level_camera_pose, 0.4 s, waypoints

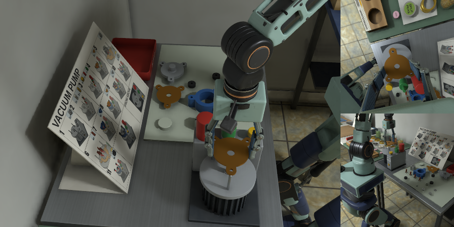R 122 661 511, 1 100 0, -100 1 10, 78. Base. Camera 873, -2 73 69, 100 2 0
R531665378501600500400501510078 B500500500

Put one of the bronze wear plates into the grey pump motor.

R530666378501600500400501510068
